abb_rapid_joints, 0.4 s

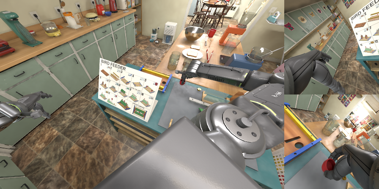R joints 95 106 -113 113 44 -62 78, 357 -574 117, -1 0 -100, 57 -82 0, 32, tips 12 16 104, 20 60 105, 5 61 105, -8 36 47, -18 35 42. L joints 92 62 -95 125 44 -56 64, 532 171 236, 25 -6 -97, -93 25 -26, 81, tips 13 10 103, 18 -89 104, 3 -90 105, -11 -90 102, -24 -88 86. Torso joints 797. Base. Head -35 52. Camera 114 -44 600, 50 -35 -79, -57 -82 0
T_ROB_R: MoveAbsJ [94.8,106.2,-112.9,113.1,43.5,-61.6,78.5], vmax, fine, tool0;
T_ROB_R: g_MoveTo 31.6;
T_ROB_R: Set_thumb [11.7,16.2,104.3];
T_ROB_R: Set_index [19.6,59.6,104.8];
T_ROB_R: Set_middle [4.5,61.4,105.0];
T_ROB_R: Set_ring [-8.1,36.1,46.7];
T_ROB_R: Set_little [-18.2,35.0,42.4];
T_ROB_L: MoveAbsJ [91.6,61.6,-94.7,124.7,43.6,-56.0,63.7], vmax, fine, tool0;
T_ROB_L: g_MoveTo 80.6;
T_ROB_L: Set_thumb [12.7,10.4,103.3];
T_ROB_L: Set_index [17.7,-89.0,104.3];
T_ROB_L: Set_middle [3.3,-89.5,105.2];
T_ROB_L: Set_ring [-10.5,-90.1,102.1];
T_ROB_L: Set_little [-23.7,-87.9,85.7];
Set_torso [796.5];
Set_base [0.0,0.0,0.0];
Set_head [-35.0,52.0];

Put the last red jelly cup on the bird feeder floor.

T_ROB_R: MoveAbsJ [93.9,94.4,-113.8,106.6,44.7,-62.2,84.0], vmax, fine, tool0;
T_ROB_R: g_MoveTo 16.9;
T_ROB_R: Set_thumb [12.5,34.1,100.4];
T_ROB_R: Set_index [18.7,52.0,103.0];
T_ROB_R: Set_middle [4.5,52.5,102.2];
T_ROB_R: Set_ring [-8.2,36.2,46.5];
T_ROB_R: Set_little [-17.8,34.2,43.0];
Set_base [0.0,-0.2,0.0];
